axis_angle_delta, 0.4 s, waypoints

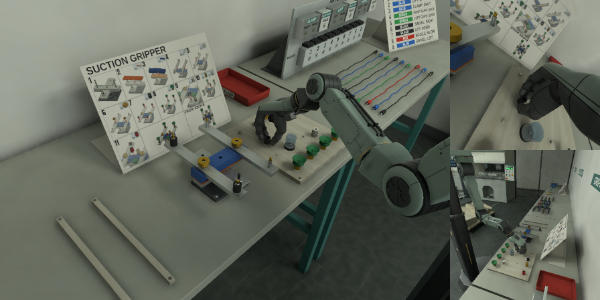R 131 -618 23, 1 -4 -100, 34 -94 4, 20, tips 19 36 148, 30 75 150, 8 76 150, -13 49 80. Base. Camera 611 143 669, -32 -71 -62, -93 36 6

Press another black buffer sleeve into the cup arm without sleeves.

position: 0.0 0.0 0.1; rotation: -0.99 0.04 -0.14 0.1; gripper: 0.9; thumb: 0.0 0.4 0.0; index: 0.0 -0.7 0.0; middle: 0.0 -0.8 0.0; ring: 0.0 0.0 0.0
base: 0.0 0.0 0.0
